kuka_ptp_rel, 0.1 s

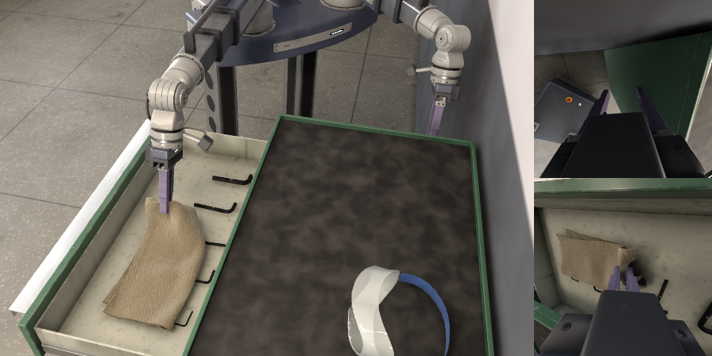R joints 46 78 93 1 -69 89, 509 -643 911, 26 -26 -93, -66 66 -36, 9. L joints -9 59 59 11 -75 54, 614 32 907, 22 -22 -95, 68 -67 31, 50. Torso joints 644. Camera 1282 -862 1687, -64 39 -67, 52 86 0

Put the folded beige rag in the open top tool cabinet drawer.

R: PTP_REL {A1 -0.06, A2 8.3, A3 8.3, A4 -0.19, A5 -4.44, A6 0.08}
R: GRIP(5.7)
